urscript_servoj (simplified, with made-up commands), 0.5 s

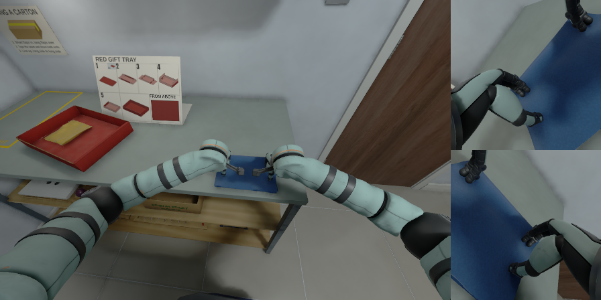R joints 60 36 -54 99 56 -94 92, 564 -81 797, 0 0 -100, 100 6 0, 44, tips 12 11 104, 18 68 106, 4 68 105. L joints 56 32 -49 98 53 -98 89, 563 78 795, 0 1 -100, -100 4 0, 44, tips 13 -11 105, 18 -67 105, 3 -68 105. Torso joints 193. Base. Head 8 36. Camera 179 12 1311, 67 11 -73, 14 -99 -3
right: servoj([1.0505, 0.6345, -0.9500, 1.7284, 0.9727, -1.6362, 1.6006])
right: rq_move(115)
right: set_thumb([0.012, 0.011, 0.104])
right: set_index([0.018, 0.068, 0.106])
right: set_middle([0.004, 0.068, 0.105])
left: servoj([0.9800, 0.5589, -0.8479, 1.7185, 0.9250, -1.7175, 1.5611])
left: rq_move(117)
left: set_thumb([0.013, -0.011, 0.105])
left: set_index([0.018, -0.067, 0.105])
left: set_middle([0.003, -0.068, 0.105])
set_torso([0.193])
set_base([0.000, 0.000, 0.0000])
set_head([0.1380, 0.6293])

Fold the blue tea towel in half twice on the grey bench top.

right: servoj([1.0321, 0.6407, -0.9523, 1.7718, 0.9708, -1.6659, 1.6324])
right: rq_move(116)
right: set_thumb([0.013, 0.011, 0.104])
right: set_middle([0.004, 0.067, 0.105])
left: servoj([0.9579, 0.5656, -0.8488, 1.7662, 0.9250, -1.7507, 1.5909])
left: rq_move(115)
left: set_middle([0.004, -0.067, 0.105])
set_base([0.000, 0.000, -0.0002])
